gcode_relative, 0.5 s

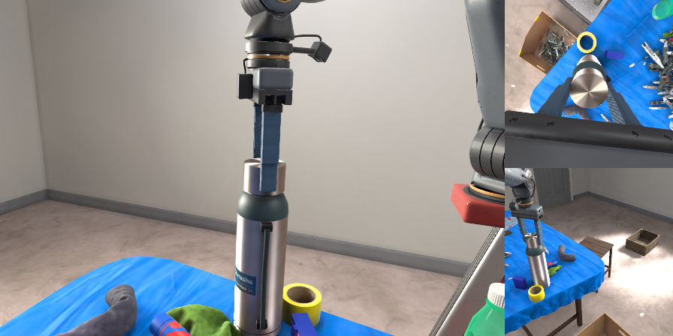R 510 380 279, -1 -1 -100, -46 89 0, 66. Camera 351 898 428, 32 -92 -24, -94 -33 4

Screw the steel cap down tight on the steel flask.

G91 G1 X0.3 Y0.4 Z-2.8 A0.2 B-0.2 C-2.8 S56.0
